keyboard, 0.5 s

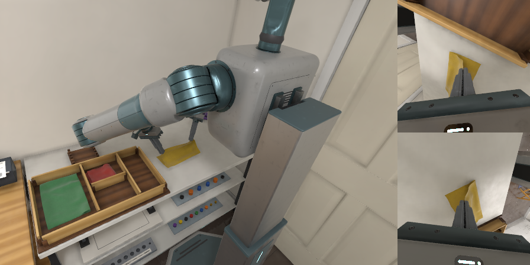R 49 793 1100, -15 89 -44, 25 -39 -88, 2. L -114 799 958, 45 89 6, -84 40 38, 2. Base. Camera 855, 7 56 83, 99 -12 0

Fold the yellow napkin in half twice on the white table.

R> a6 f15 w9 k7 e4 l1 x2 L> a9 f15 w6 k2 q5 l7 x2
